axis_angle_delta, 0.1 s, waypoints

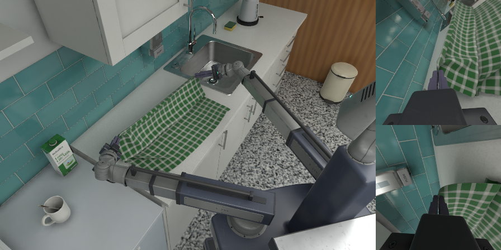R 900 150 149, 41 83 -37, -48 -14 -87, 2. L 522 622 149, 91 -19 -36, -39 -69 -61, 2. Camera -328 482 1123, 66 -15 -74, -22 -98 0

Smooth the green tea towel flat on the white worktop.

right position: 2.6 2.5 -1.0; rotation: -0.56 -0.58 -0.59 15.0; gripper: 0.0
left position: 3.6 2.3 -1.0; rotation: 0.80 0.09 0.59 10.4; gripper: 0.0
